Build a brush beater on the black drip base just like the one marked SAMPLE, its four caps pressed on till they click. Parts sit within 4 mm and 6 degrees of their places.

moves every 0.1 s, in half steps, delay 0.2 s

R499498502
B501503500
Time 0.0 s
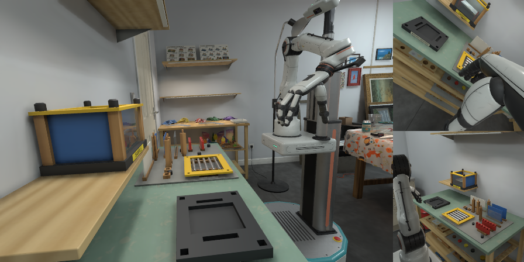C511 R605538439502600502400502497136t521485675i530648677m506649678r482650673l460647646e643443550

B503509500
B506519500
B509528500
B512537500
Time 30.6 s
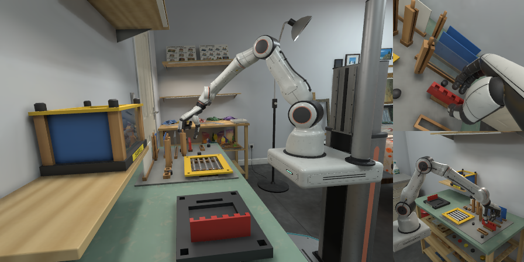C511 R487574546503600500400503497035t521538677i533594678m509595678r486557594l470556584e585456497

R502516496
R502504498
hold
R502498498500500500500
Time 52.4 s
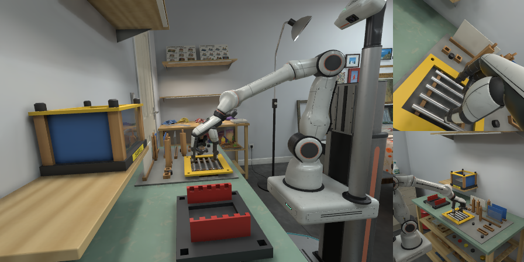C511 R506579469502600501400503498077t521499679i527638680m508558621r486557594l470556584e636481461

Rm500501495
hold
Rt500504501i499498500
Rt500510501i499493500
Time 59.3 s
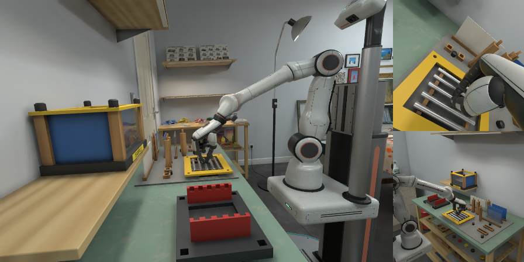C511 R506583468502600501400502497000t522559675i524573676m509562600r486557589l470556580e634481462

R502504502t500502500i500499500m500500496r500501497l500501497
R502506502t500501500i500499500m500501497r499502498
R500500500
Rt500501500
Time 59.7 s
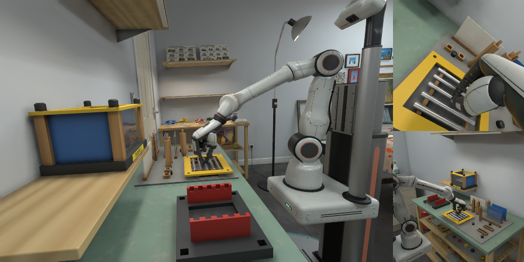C511 R506583468502600501400502497000t522559675i524574677m509562595r486558585l470558576e634481462

hold
Rr500500499
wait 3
Rt500501500m500500501r500500501l501500501
Rt500497501i499503501m500498505r500498504l500499502
Rt500494501i499506501m500500505r500496505l500500505
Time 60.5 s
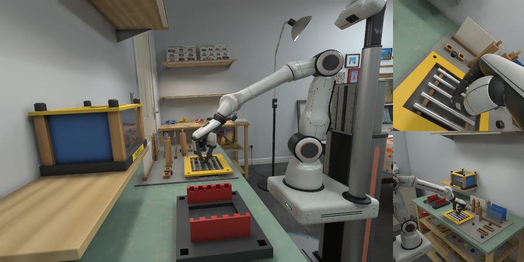C511 R506583468502600501400502497000t522558675i524574677m509563595r486559584l469558576e634481462

Rt500494501i499506501m500500503r500497505l500500505
Rt500495501m500500503r500500503l500500504
Rt500498500m500500503r500501502
Rm500500503r500501502l500499502
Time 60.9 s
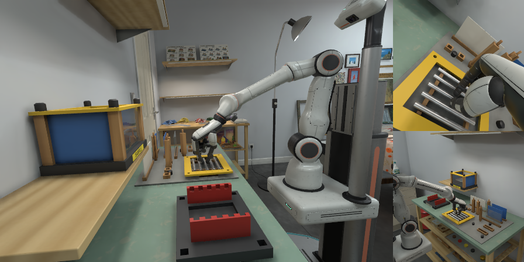C511 R506583468503600501400503497000t521552677i523580678m509562600r486555590l469557582e634481462

Rm500500503r500501502l501499501
Rm500500503r500501502l501499501
R500500502l501499501
R500502502
R500502500r500500501
R500502500
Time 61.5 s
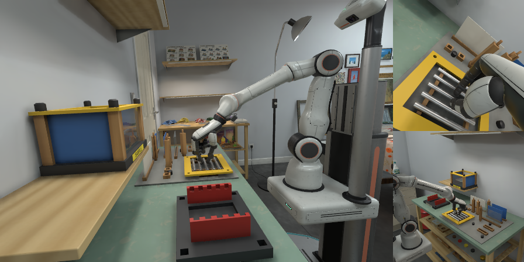C511 R506583468502600501400503497000t521551676i523581678m509562605r486557593l470556584e634481462

R500502500
R500504500i500502501
hold
R502504500
Ri499504501
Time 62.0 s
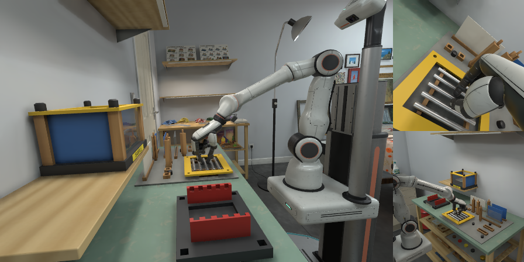C511 R505584468502600501400502497000t522552676i523579678m509562605r486557594l470555585e634481462

R500506500t500500501
hold
R500500500i499505501
hold
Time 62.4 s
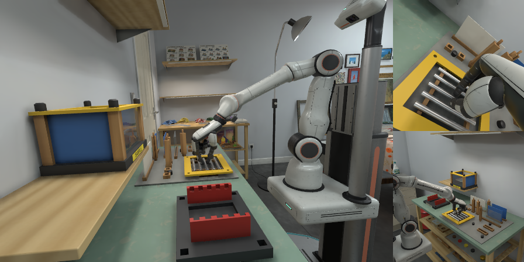C511 R506584468502600501400502497000t521553677i523579678m509562605r486557594l470555585e634481462

Rt500498500
hold
Ri499505502
hold
hold
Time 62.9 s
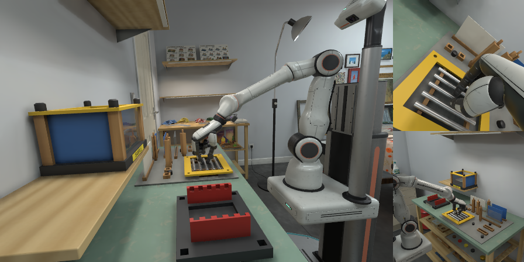C511 R506584468502600501400502497000t521553677i523580678m509562605r486557594l470555585e634481462

R500498502i499506501
R500494502
R500492500
R500496500
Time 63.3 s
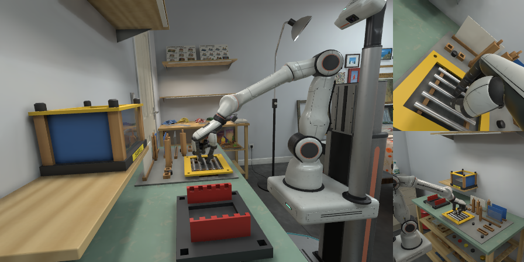C511 R506583468502600501400503497000t521552677i523581678m509562605r486557594l470555585e634481462

hold
Rt500501500
Rt500502500i500499500
Rt500504499i501495499m500500499r500500499
Rt501507498i502491497m500500496r500501496l500501497
Rt500500501i500498500m500499500r500501500l501500500
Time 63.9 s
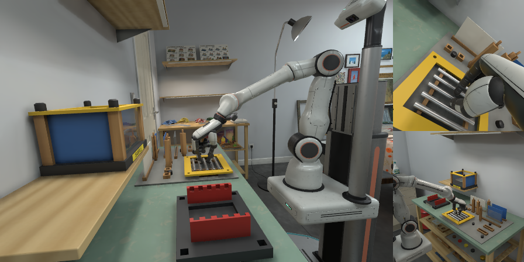C511 R506583468502600501400502497000t521552677i522583679m509562606r486557594l470555585e634481462

Rt500498501l500500501
Rm500500502r500500502
hold
hold
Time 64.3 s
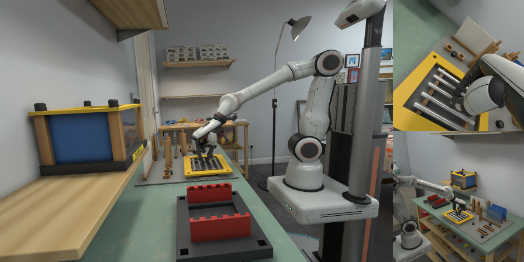C511 R506583468503600501400503497000t522554677i523580679m509561605r486557593l470556584e634481462

R500500500
R500502500
hold
R502502502
R502502502
R500502500
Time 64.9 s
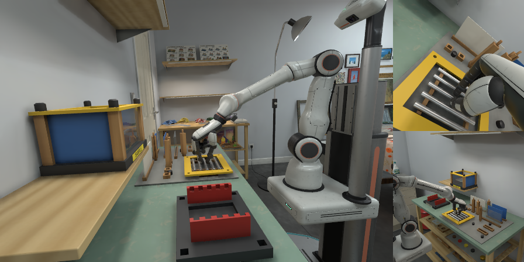C511 R506583468503600501400503497000t522554677i523580679m509562605r486557594l470556585e634481462

R500502500
hold
R500502500
R500504500i500500499
Ri500500499
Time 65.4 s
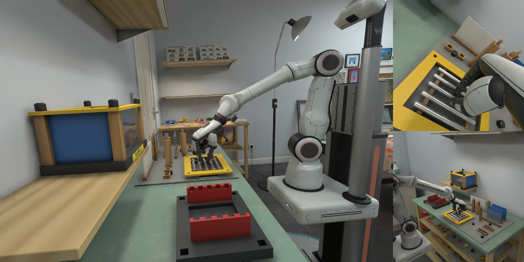C511 R506584468502600501400503497000t522553677i523580679m509562605r486557594l470556585e634481462

hold
R500504500
R500506500
hold
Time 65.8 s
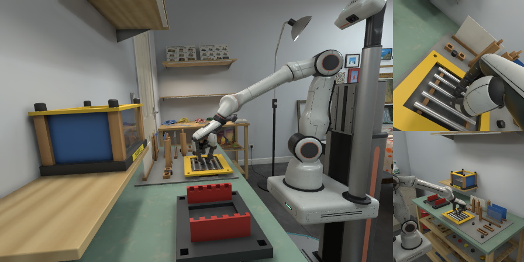C511 R506584468502600501400502497000t522553677i523580678m509562605r486557594l470556585e634481462

R502506500i500501501
R500500500t500500499
hold
Rt499500499
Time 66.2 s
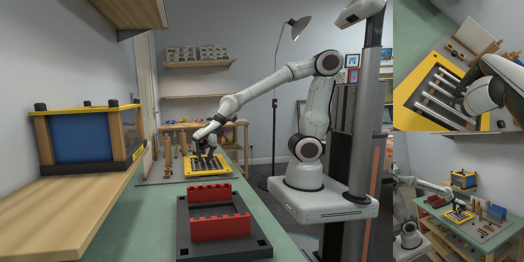C511 R506584468502600501400502497000t522554677i523579678m509562605r486557594l470556585e634481462

Rt499500500
hold
hold
Rt500502499i500497499
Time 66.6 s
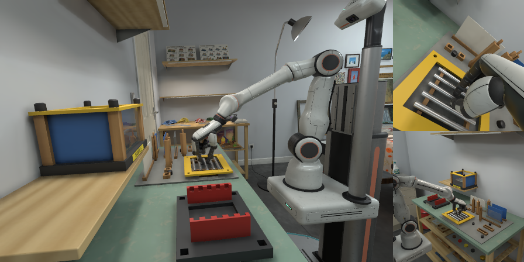C511 R506584468502600501400502497000t521553676i523579678m509562605r486557594l470556585e634481462

R502502500t501505498i501494498m500500497r500500497l501500497
Rt501505499m500499495r500500496
Rr500500496l501500496
Rm500500496r499501496l500501497
R500502502m500501497l500501497
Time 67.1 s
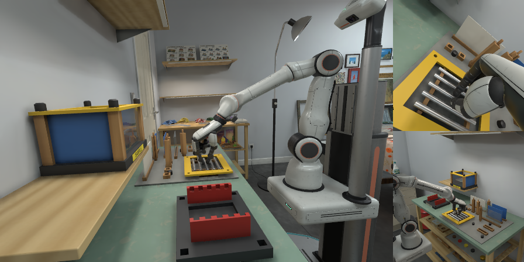C511 R506584468502600501400502497000t521553676i523578678m509561601r486557590l470556581e634481462

Rm500501497r500501498
hold
hold
R500504500
hold
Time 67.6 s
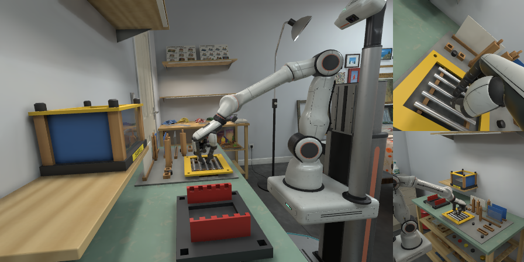C511 R506584468502600501400502497000t521553676i523578678m509563597r486558587l470557578e634481462

R502502500
hold
hold
R500500500
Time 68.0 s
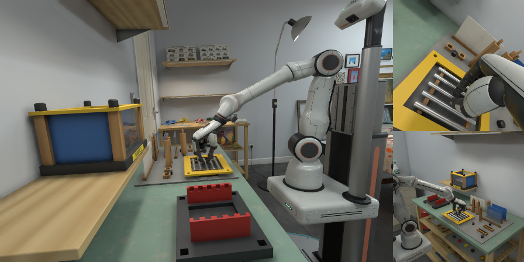C511 R506584468502600501400502497000t521554676i523578678m509563597r486558587l470557578e634481462

hold
R500498500
hold
R500494500
R500492500
R500492502t500504499r499501499
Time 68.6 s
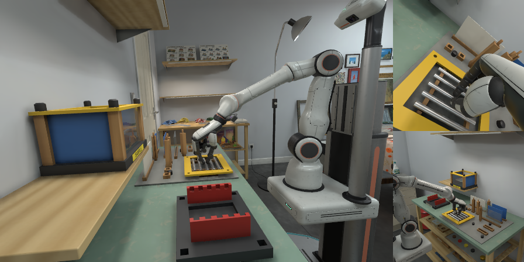C511 R506584468503600501400503497000t521554676i523577677m509562597r486558587l470557578e634481462

R500492502t500502499
R500490500t500503499i500497499m500500499l500500499
R502490500t500501501i500500501m500499508r500498508l500499506
R500502502i500500502
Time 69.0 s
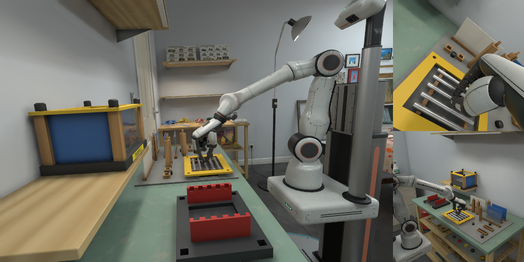C511 R506581468502600501400502497000t522556675i524575677m509562597r486559586l469557578e635481462

R500506502t500502501i500499501l501499505
Rt500502500
Rt500507498i501493498m500500498r500501498l501500499
Rt501512496i502488496m500500495r500500496l501500496
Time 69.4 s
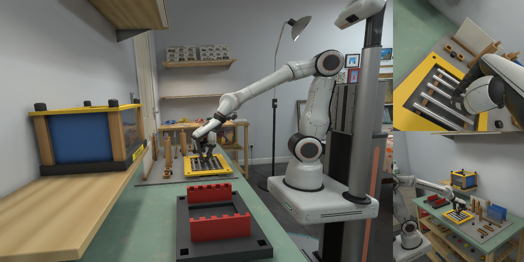C511 R506582468503600501400503497000t521556677i523575679m509561605r486557594l470555584e635481462

R500498500t501512496r500500497l501500497
R500494500t501503498i501498498m500500499r500500499l501500499
R500488500t500490500i499510500m500500504r500500502l500500502
R500486500500502500500t500485500i497516501m500500505r500500503
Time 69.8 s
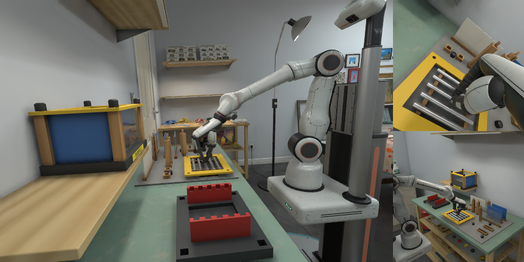C511 R506581468502600501400503497000t521558676i524574678m509561600r486557591l470555581e635481462

R502488500t500485501i498515501l500500502
R502492500
Rt500497500l500500501
hold
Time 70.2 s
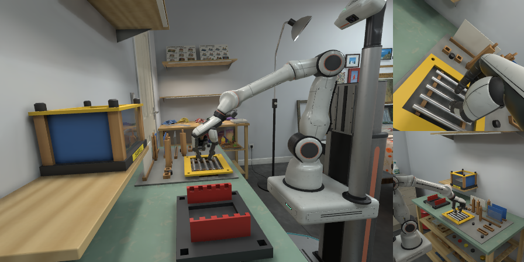C511 R506579468502600501400503498011t521543677i522589679m509562605r486557593l470555584e636481462

hold
Ri499502500
Rt499491502i498512502
Rt499474504i498531503
Rt500456501i499541500
Rt501456496i500537496
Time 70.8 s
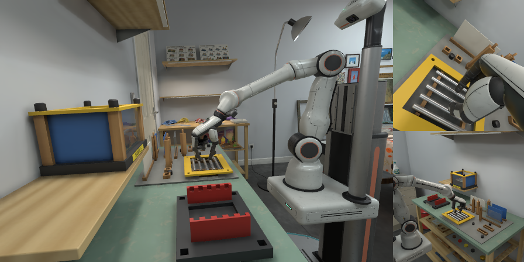C511 R506579468503600501400503498023t521536678i521599680m509562606r486557594l469555584e636481462

Rt501470495i502526495
hold
hold
hold
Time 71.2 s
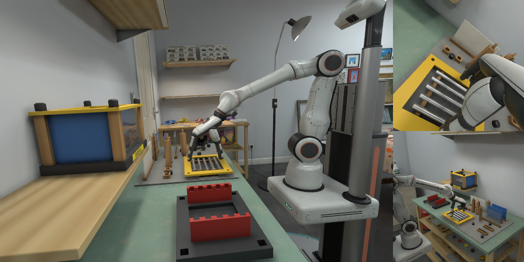C511 R506579468503600501400503498093t521488676i521643678m509562605r486557594l469555584e636481462

Rt500504501i500496501
Rt500509502i500491502
Rt500514501i500489501
Rt500513500i500488500
Rt499510500i499488500
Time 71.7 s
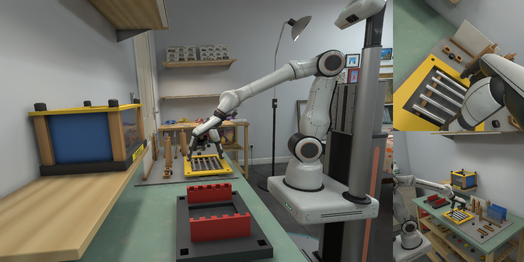C511 R506579468503600501400503498084t522494677i522639678m509562605r486557594l469555584e636481462

Rt499510500i499487500
Rt500512500i500487500
Rt500510500i500488500
Rt500510500i500488493
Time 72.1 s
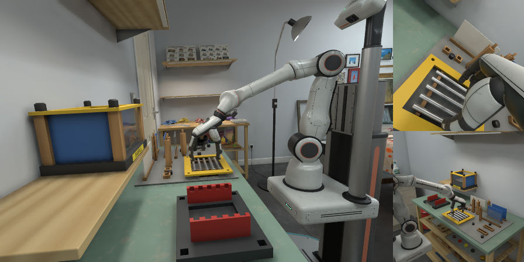C511 R506579468503600501400503498061t521509677i521621678m509562605r486557594l469555584e636481462

Rt500509497i500488486
Rt500509492i502488480
Rt501509485i503490486
Rt501507487i502490494
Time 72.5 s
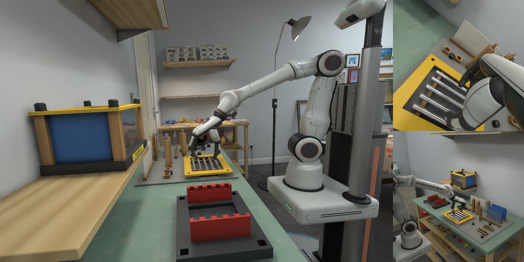C511 R506579468503600501400503498041t521521675i522605666m509562605r486557594l469555584e636481462

R500500502t500504490i501490499
Rt501507492i500495500
Rt502511494i501495500
Rt502510497
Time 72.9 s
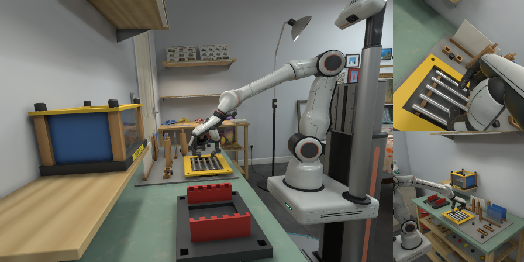C511 R506579468503600501400503498024t522531658i524592656m509561605r486557594l469555584e636481462

Rt501507499
Rt501502500i500499500
Rt500502500
Rt500502500
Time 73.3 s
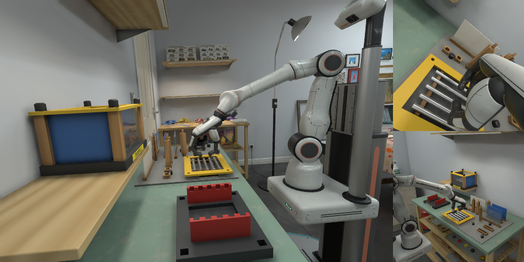C511 R506579468503600501400503498012t525542655i525589657m509561605r486557594l469555584e636481462

Rt500500499i500498499
Rt500501500i499500500
Rt500501500i500499500
Rt500503499i500497499m500500498r500501498l501500498
Rt500501500i500501500m499500500r500501500l501500500
Ri500501500r500500501
R500500500t500503501i500497501
R500502500t500505500
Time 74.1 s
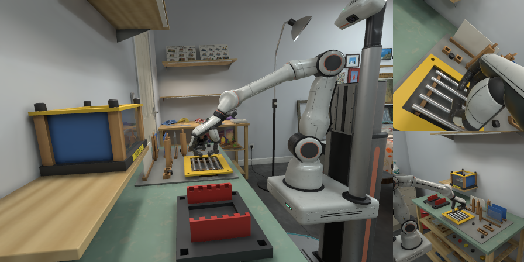C511 R506579468503600501400503498008t524545654i525588656m509561605r486557593l470555584e636481462

R500508500500500498500t500505500i501495500
R500512502502500496500t500504500i501495499m500501501
R498514502502500496500
R498516502500500496500t500502500i500497500
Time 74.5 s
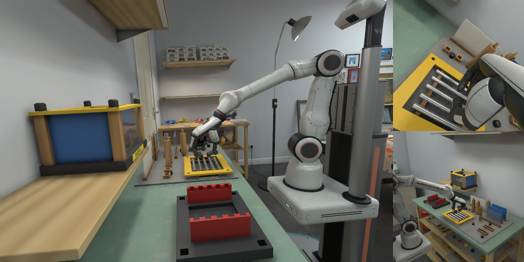C511 R506581469504600502400504498001t525550655i526583657m508561605r486557594l470555584e634481462

R498516502500500494500t500499500i500499500
R500514502
R500512502500500496500t500500499i500499500
R502508502t500503499i500496499m500500498r500500498l500500499
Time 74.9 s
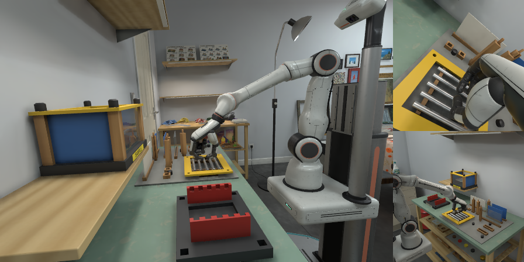C511 R505584469508600502400508498000t525551655i526581657m509562606r486557594l470555584e632480462

R500506500t500503500i500499500m501500500r499500500l500500501
Rt500502500i500498499m500500499r500500499l500500499
Rt500500501i500501500m500500501r500500501l500500501
hold
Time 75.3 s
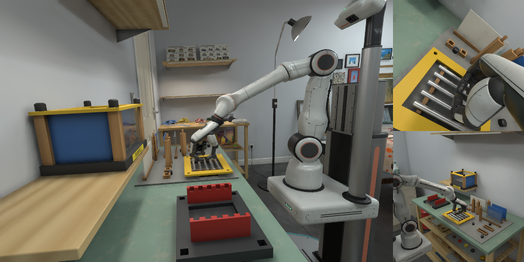C511 R506586469509600502400509498000t525553655i526580656m509562605r486557594l469555585e630480463

hold
R502500502
R504502502
R504504502
hold
R500502502
R500502502
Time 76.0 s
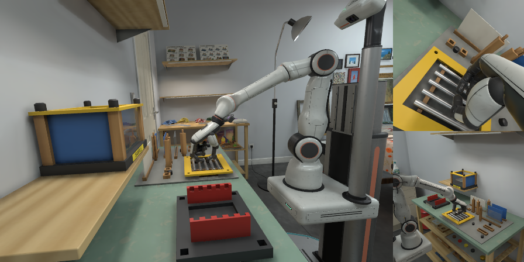C511 R506586469509600501400509498000t525553655i526580656m509562605r486557594l469555585e630480463

R500504500
hold
R502502500
R502502502
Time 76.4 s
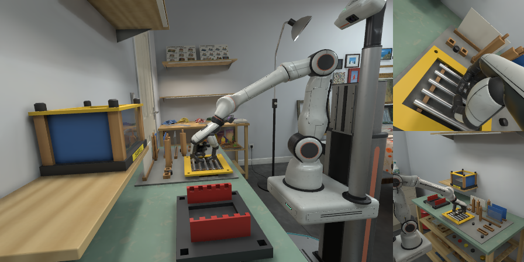C511 R506587469509600501400509498000t525553655i526580656m509562605r486557594l469555585e629480463

R500502502
R500504500
hold
R502504500
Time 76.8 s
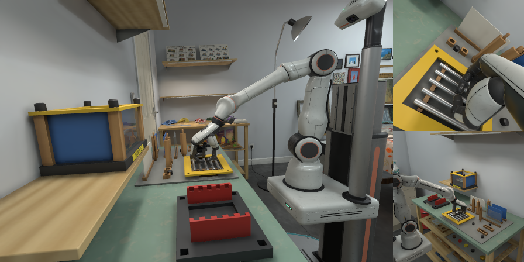C511 R506588469509600502400509498000t525553655i526580656m509562605r486557594l469555585e629480463

Ri499501501
R502506502
hold
R500500500
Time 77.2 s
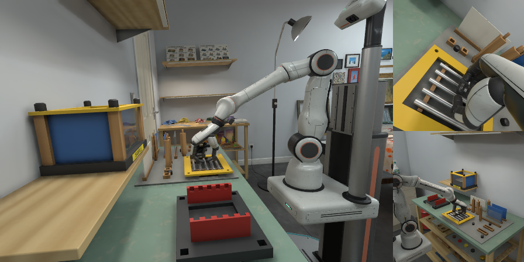C511 R506588469508600501400508498000t525553655i526580656m509562605r486557594l469555585e629480463

hold
R500500500
Ri499502501
hold
